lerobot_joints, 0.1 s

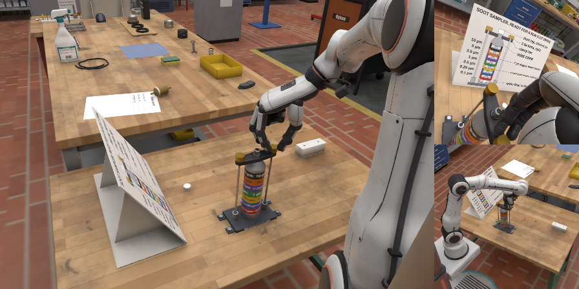R joints 30 9 106 15 84 -130, 525 -113 255, -1 0 -100, 49 87 -1, 15, tips 21 48 176, 34 82 177, 8 88 177, -14 58 81, -30 59 74. Torso joints 505. Base. Camera -100 295 725, 78 -30 -55, -34 -94 3
{"j1.pos": 29.6, "j2.pos": 9.5, "j3.pos": 105.9, "j4.pos": 15.3, "j5.pos": 83.6, "j6.pos": -129.8, "grip.pos": 11, "thumb_x.pos": 21.3, "thumb_y.pos": 48.4, "thumb_z.pos": 176.1, "index_x.pos": 33.9, "index_y.pos": 82.3, "index_z.pos": 177.2, "middle_x.pos": 8.3, "middle_y.pos": 87.8, "middle_z.pos": 177.1, "ring_x.pos": -13.7, "ring_y.pos": 58.5, "ring_z.pos": 81.4, "little_x.pos": -30.3, "little_y.pos": 58.5, "little_z.pos": 73.5, "t1.pos": 505.1, "forward.pos": 0.0, "left.pos": 0.0, "turn_left.pos": 0.0}

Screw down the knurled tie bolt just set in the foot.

{"j1.pos": 30.0, "j2.pos": 5.7, "j3.pos": 110.6, "j4.pos": 20.3, "j5.pos": 75.6, "j6.pos": -121.3, "grip.pos": 0, "thumb_x.pos": 22.2, "thumb_y.pos": 59.0, "thumb_z.pos": 173.1, "index_x.pos": 33.1, "index_y.pos": 78.7, "index_z.pos": 176.1, "middle_x.pos": 8.1, "middle_y.pos": 83.9, "middle_z.pos": 175.3, "ring_x.pos": -14.7, "ring_y.pos": 60.4, "ring_z.pos": 80.0, "little_x.pos": -30.2, "little_y.pos": 59.3, "little_z.pos": 72.0, "t1.pos": 505.0, "forward.pos": 0.0, "left.pos": 0.0, "turn_left.pos": 0.0}
